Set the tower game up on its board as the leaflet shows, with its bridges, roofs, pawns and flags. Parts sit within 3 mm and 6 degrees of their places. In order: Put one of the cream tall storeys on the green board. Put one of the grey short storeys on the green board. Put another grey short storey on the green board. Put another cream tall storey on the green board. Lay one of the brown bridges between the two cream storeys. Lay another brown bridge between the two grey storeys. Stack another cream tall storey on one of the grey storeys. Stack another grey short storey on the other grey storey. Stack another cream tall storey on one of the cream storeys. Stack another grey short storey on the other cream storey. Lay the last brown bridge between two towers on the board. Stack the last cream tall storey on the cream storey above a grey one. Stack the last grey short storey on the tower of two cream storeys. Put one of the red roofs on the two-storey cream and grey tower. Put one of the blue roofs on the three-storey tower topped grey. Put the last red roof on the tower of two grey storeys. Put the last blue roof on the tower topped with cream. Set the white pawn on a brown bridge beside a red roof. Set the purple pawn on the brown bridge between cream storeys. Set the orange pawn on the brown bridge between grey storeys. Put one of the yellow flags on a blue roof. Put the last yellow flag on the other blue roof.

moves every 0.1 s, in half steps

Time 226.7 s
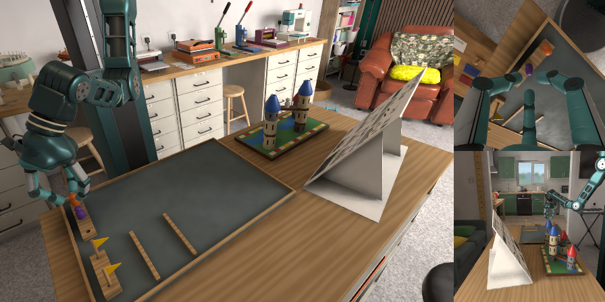C534 R408592348499600500566500575027t500478652i519511652m482511652e418557423

R500512500
R500526500502500498500
R500540500
R500544500
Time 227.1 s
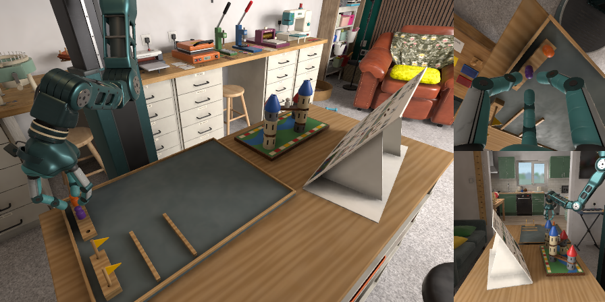C534 R408597348500600501566499575027t500478652i519511652m482511652e418557424

R500538500
R500524500
R500510500
hold
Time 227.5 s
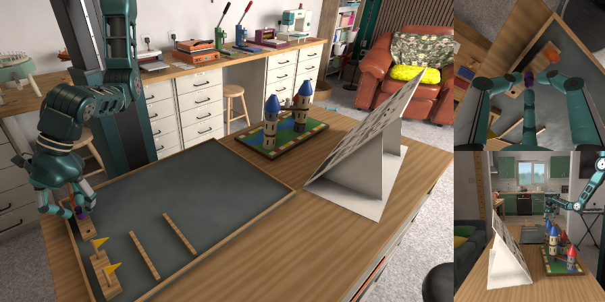C534 R408603348500600501566499575027t500478652i519511652m482511652e418558425

R500500500
Rt500502500i498499500m502499500
Rt500504500i496498500m504498500
hold
Rt500504500i496498500m504498500
Rt500504500i496498500m504498500
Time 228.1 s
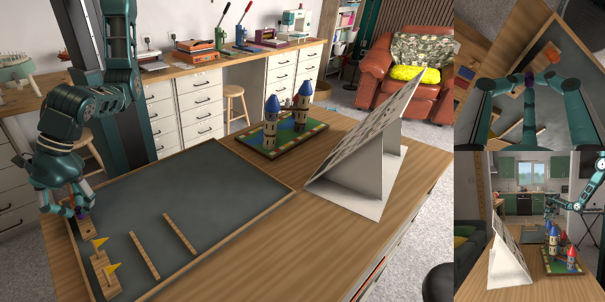C534 R408603348500600501566499575019t500482652i516509652m485509652e418558425

Rt500504500i496498500m504498500
Rt500504500i496498500m504498500
Rt500504500i496498500m504498500
Rt500501500i498499499m502499499
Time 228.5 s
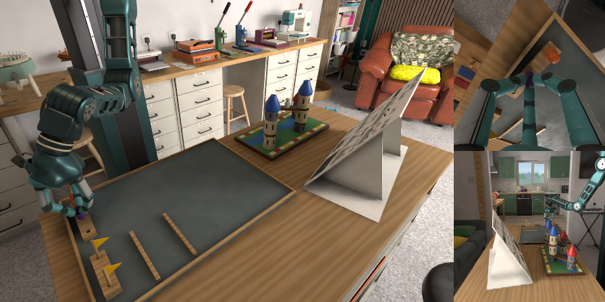C534 R408603348500600501566499575012t500486653i513507653m488507653e418558425

Rt500503498i494497496m506497496
Rt500507496i490494494m510494494
Rt500508496i489494494m511494494
hold
R500498500
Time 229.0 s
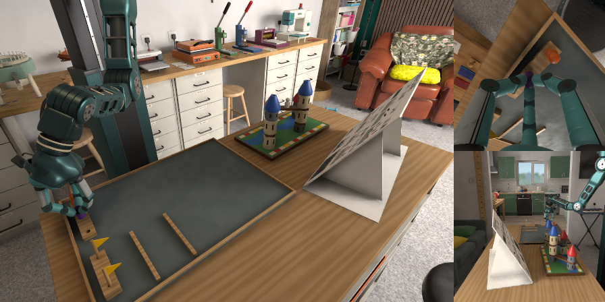C534 R408603348500600501566499575010t500487652i512507652m489506652e418558425

R500490500
R502480502
R510460508498498500500
R525444517498494500500
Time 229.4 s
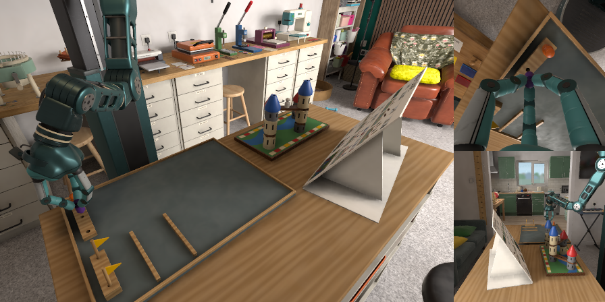C534 R409598348500600500566500575010t500487652i512507652m489506652e418558425

R554438536498488502500
R581438556496482502500
R595440568494480502500
R599446571494478502500
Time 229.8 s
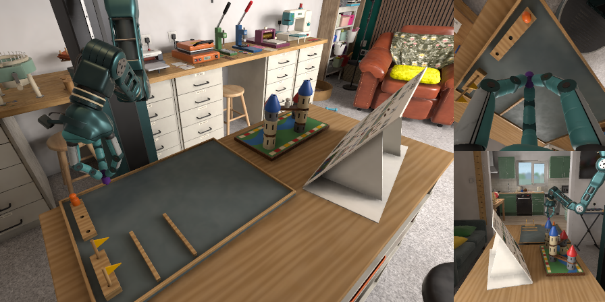C534 R427583360499600495555505583009t500487652i512507652m489506652e424561432

R601450571494478500500
R603454571492478498500
R605458571492476496500
R607462571490476496500
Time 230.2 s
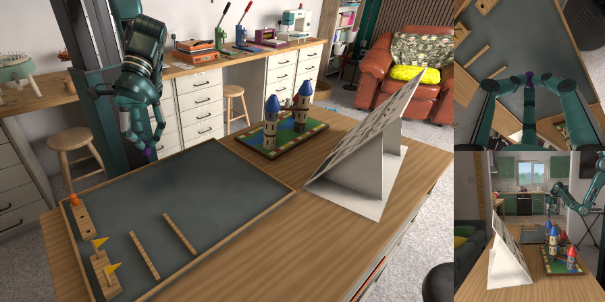C534 R449574375501599488540511591009t500487652i512507652m489506652e430563440

R606462573490478494500
R604460573492478492500
R604462573492476490500
R603464571492476490500
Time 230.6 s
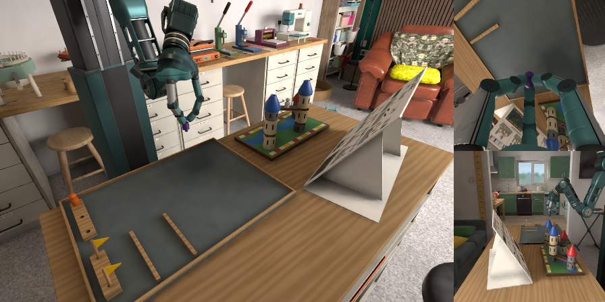C534 R471565391508598480525517595009t500487652i512507652m489506652e438563446

R605466571493476488500
R610466573495476488500
R608466573495476488500
R607468571498474490500
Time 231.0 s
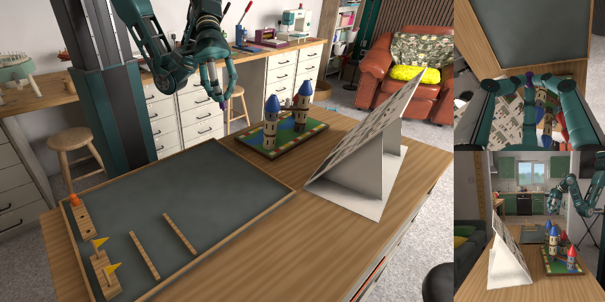C534 R494558407520596478510520597009t500487652i511507652m489506652e448561451

R607470571502474494500
R607470571504476498500
R607470571504476502500
R608472573502476504500
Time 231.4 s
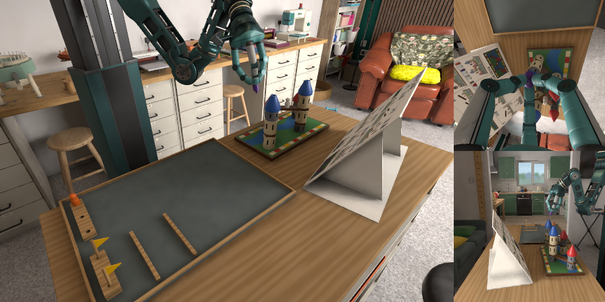C534 R514552420523596483494519598009t500487652i511507652m489506652e463554455

R605476571504476508500t500508496i491494495m509494495
R603480569507478512500
R587490558507480518500
R566504543505484524500
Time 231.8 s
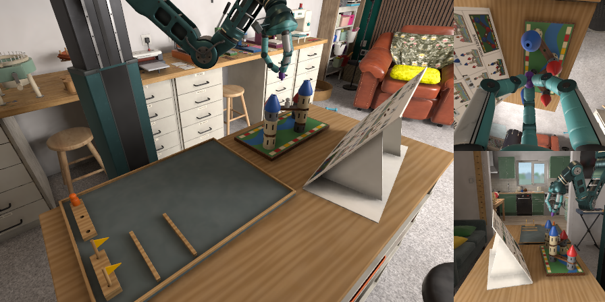C534 R537549436513599490475513596009t500487652i511507652m489506652e478543461

R533532522507492528500i491493495m509494495
R504560506507496530500i491493495m509494495
R488592499507498532500i491493495m509494495
R484612497507500530500i491493495m509494495
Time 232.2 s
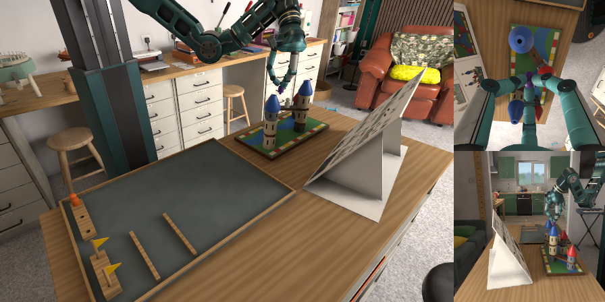C534 R538564438490599496471501596009t500487652i511507652m489506652e481539461

R482612497505500520500i491493495m509494495
R482598497502500508500i492493495m509494495
R486568499i492493495m509494495
R492540498500500500500i492493495m509494495
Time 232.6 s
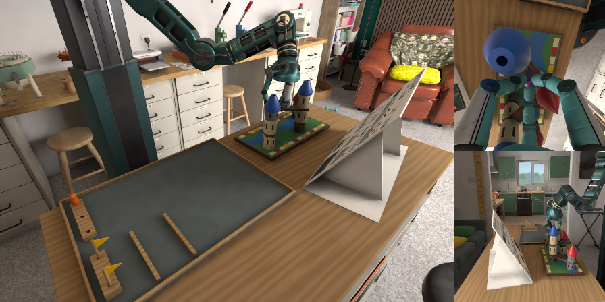C534 R534581438483599498471497596009t500487652i511507652m489506652e476544461

R496518498i492493495m508494495
R498512498i492493495m508494495
Ri492493495m508494495
Ri492493495m508494495
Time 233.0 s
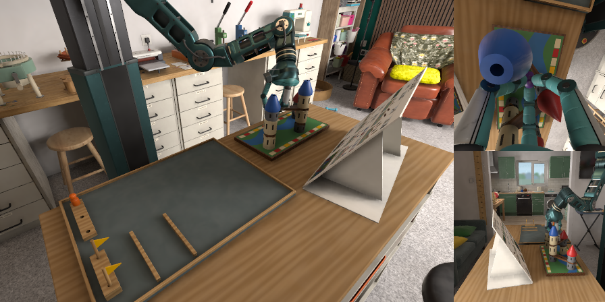C534 R534584437483599497471497596009t500487652i511507652m489506652e475545461

Ri492493495m508494495
Ri492493495m508494495
R500500502i492493495m508494495
R500504502i492493495m508493495
R498508502500502500500i492493495m508493495
R498510502i492493495m508493495
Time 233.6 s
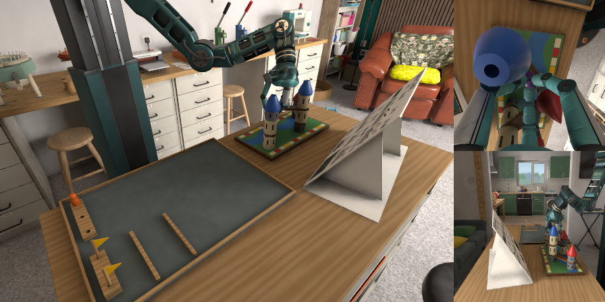C534 R534585438483599498471497596009t500487652i511507652m489506652e475545461

R498510500i492493495m508493495
R498510500i492493495m508493495
R498510500i492493495m508493495
R498510500i492493495m508493495
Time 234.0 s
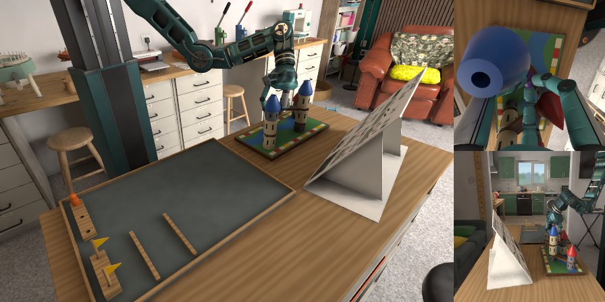C534 R533588438483599498471497596009t500487652i511507652m489506652e474546461

R498510500i492493495m508493495
R498510498i492493495m508493495
R498510498i492493495m508493495
R498510500i492493495m508493495
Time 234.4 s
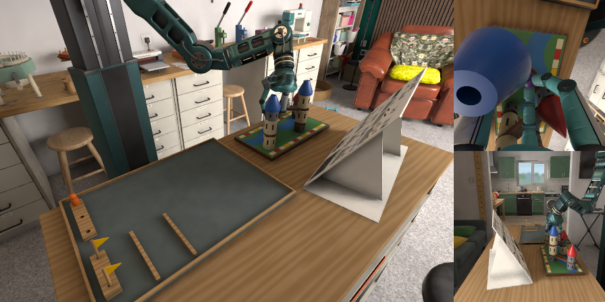C534 R533589438483599498471498596009t500487652i511507652m489506652e474547461

R500500500i492493495m508493495
Ri492493495m508493496
Ri492493495m508493496
Ri492493495m508493495
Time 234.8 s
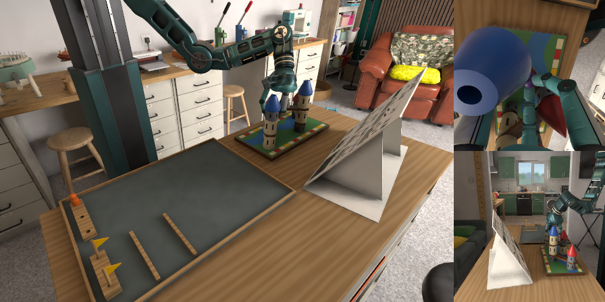C534 R533589438483599498471497596009t500487652i512507652m489506652e474547461

Ri492492495m508493495
Ri492492495m508493495
Ri493493495m507494495
Rt500503498i497497498m503497498
Rt500499500i501500500m499500500
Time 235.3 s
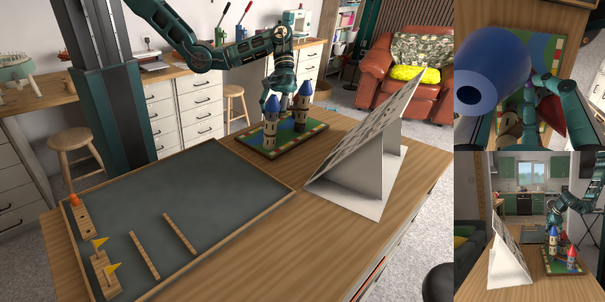C534 R533589438483599498471497596009t500487652i512507652m489506652e474547461

Rt500499500
Rt500498500i501501500m498501500
Rt500498500i502501500m498501500
Rt500497500i503502500m497502500
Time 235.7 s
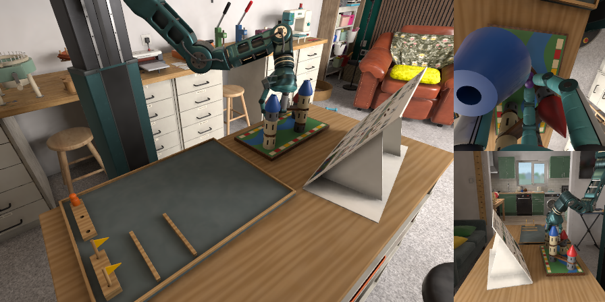C534 R533589438483599498471497596014t500484652i513508652m487507652e474547461

hold
Rt500498500m497502500
hold
Rt500499500
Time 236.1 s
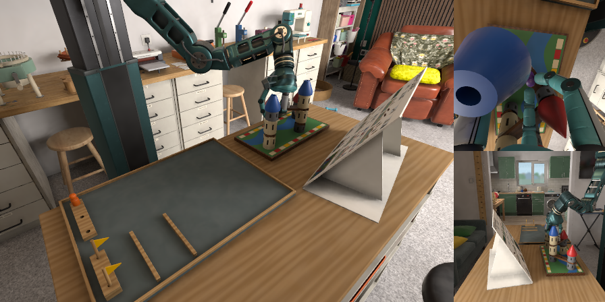C534 R533589438483599498471497596020t500482652i516509652m484509652e474547461

R502488502
R504474502
R508446502i501500500
R514416501
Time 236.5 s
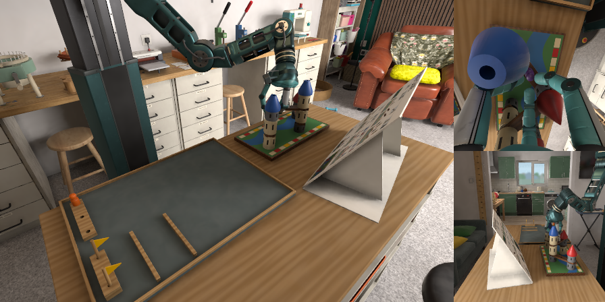C534 R534584438483599498471497596021t500481652i516509652m484509652e475545461

R520392503500500494500
R522380501497500486500
R516394501495500480500
R506420500495502474500t500498500i501501500m498501500
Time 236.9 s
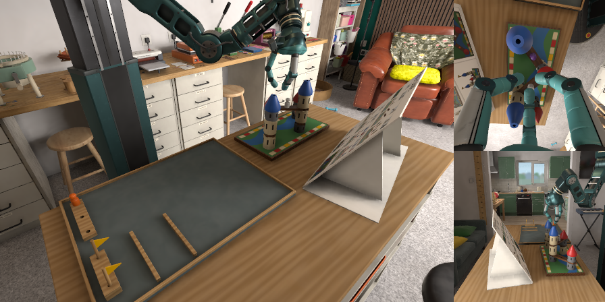C534 R539560438493600496471502596022t500481652i517510652m484509652e482538461

R485454483495508472500t500497500i502501500m497502500
R460482460493516470500
R435502435495526470500
R416512418497534474500
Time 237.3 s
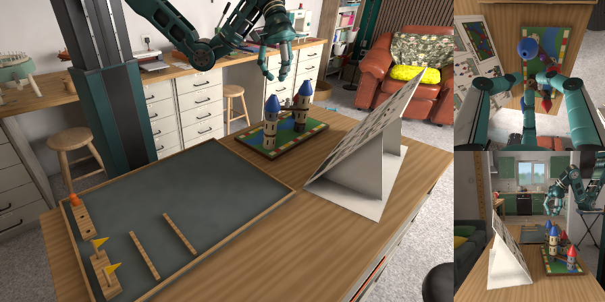C534 R532554431514599491484512598027t500478652i518511652m481511652e474546459

R404518410497540480500
R398522415497540484500
R396526417498540490500
R396526417498540494500
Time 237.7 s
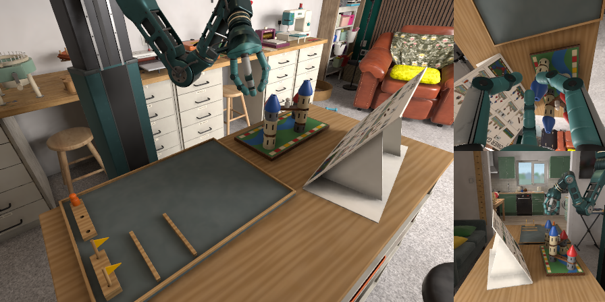C534 R510558412524596483515513598027t500478652i519511652m481511652e459556452

R394526419500540496500
R392526421500538496500
R390528425500538498500
R389528431500540502500
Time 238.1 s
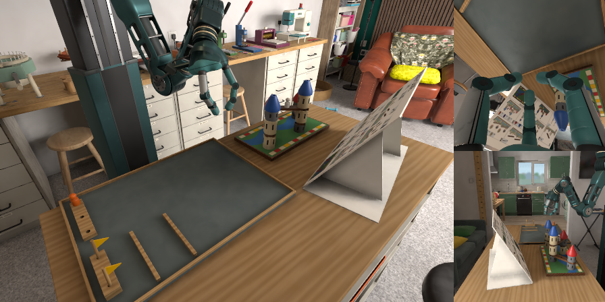C534 R487564395522595477542512590027t500478652i519511652m481511652e446561447

R387530435502540504500
R387530437504540504500
R385530437506540504500
R383532439508538506500
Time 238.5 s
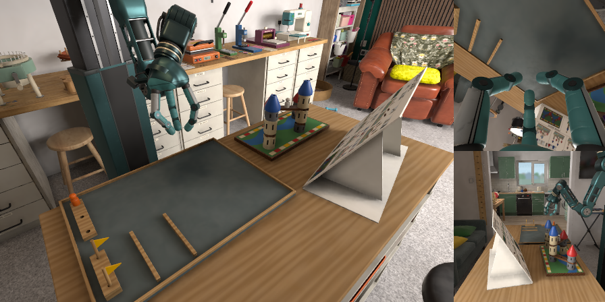C534 R462570381513596475567510574027t500478652i519511652m481511652e436563444

R383532445508538506500
R381532450510538506500
R382534452510538506500
R382536454512538503500
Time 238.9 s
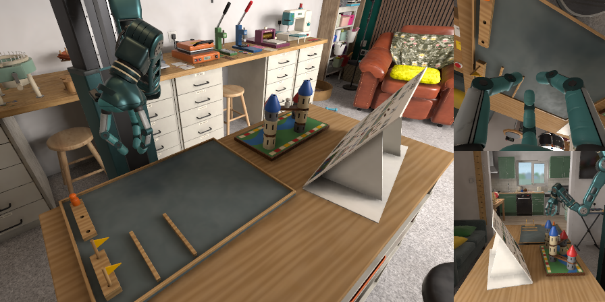C534 R436578370504598481584507553027t500478652i519511652m481511652e429563438

R380538458514536501500
R380538460514536501500
R386540465514532501500
R398540469514528501500
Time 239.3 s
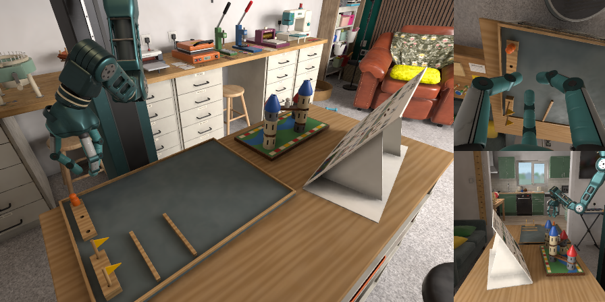C534 R411586362500600492595502530027t500478652i519511652m481511652e421560430

R427534477514520499500
R461524488512512499500
R484514495508506502500
R494508496502502502500
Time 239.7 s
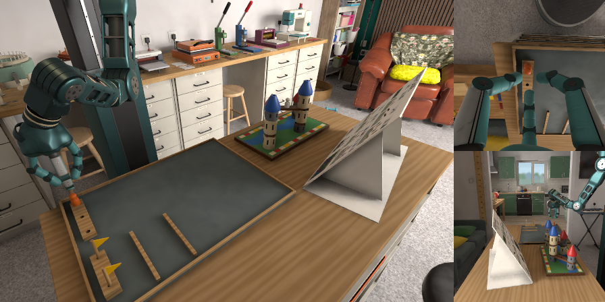C534 R400592359501600501598499519027t500478652i519511652m481511652e417557424

hold
hold
hold
R500512500
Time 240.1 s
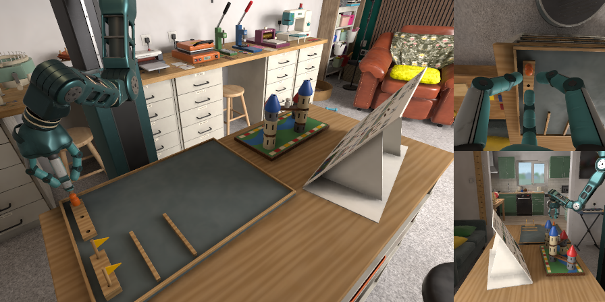C534 R399593358500600500598500519027t500478652i519511652m481511652e417557424

R500526500
R500540500
R500544500
R500536500
